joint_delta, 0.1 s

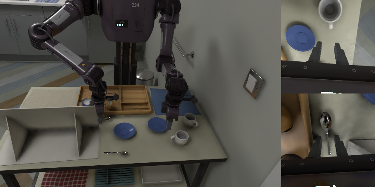R joints 69 36 -105 96 -65 -19 51, 407 -146 13, 0 0 -100, 99 13 0, 29. L joints 24 -3 -3 83 -5 -107 -89, 562 178 122, 0 0 -100, 99 -13 0, 30. Torso joints 831. Base. Camera 1207 -46 758, -81 11 -58, 8 99 7

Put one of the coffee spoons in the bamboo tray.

R499498500498501500499494 B500500500
